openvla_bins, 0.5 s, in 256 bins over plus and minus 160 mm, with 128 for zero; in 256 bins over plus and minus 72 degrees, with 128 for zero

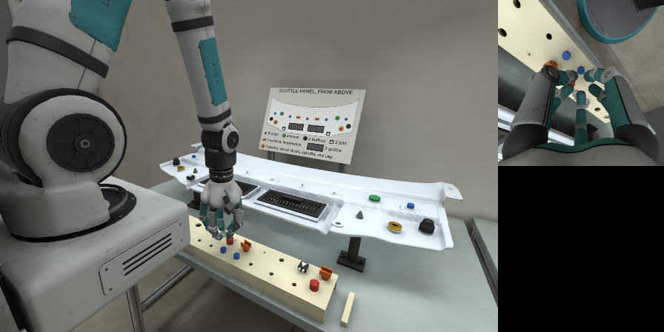R -70 172 639, -1 95 32, -79 -21 58, 27, tips 0 -22 146, 20 -7 146, 12 18 147, -12 17 147, -20 -6 146. Base. Camera 485, 1 -95 -33

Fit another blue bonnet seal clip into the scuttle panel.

127 133 131 128 128 128 44 128 128 128 128 128 128 128 128 128 128 128 128 128 128 128 128 128 128
